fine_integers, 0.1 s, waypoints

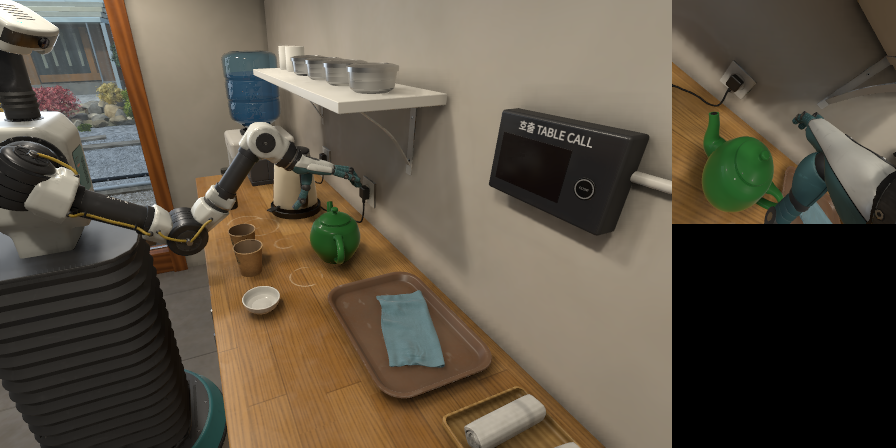R 644 -196 183, 22 -13 -97, 97 2 22, 96, tips 15 -36 106, 22 130 107, 4 131 108, -12 130 105, -31 125 84. Camera 357 -1011 555, 32 83 -46, 93 -36 -1
64434,-19562,18318,20389,20409,965,9600,1530,-3639,10621,2154,13019,10664,419,13056,10822,-1227,13028,10486,-3084,12479,8372

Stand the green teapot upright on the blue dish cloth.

64190,-17093,18366,20518,20135,919,9600,1533,-3662,10603,2150,13022,10659,445,13032,10755,-1222,13045,10475,-3085,12493,8388
